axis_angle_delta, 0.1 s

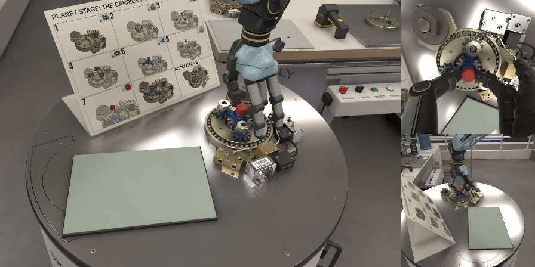R 699 548 84, 1 1 -100, 51 -86 0, 21, tips 0 -23 175, 30 97 176, 0 21 177, -30 95 176. Base. Camera 508 -99 584, 10 73 -67, 99 -8 7

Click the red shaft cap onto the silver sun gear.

position: -0.1 -0.1 -0.8; rotation: -0.78 0.61 -0.13 0.4; gripper: 2.1; thumb: 0.0 -0.1 0.0; index: 0.0 0.0 0.0; middle: 0.0 0.0 0.1; ring: 0.0 0.1 0.0
base: 0.0 0.0 0.0
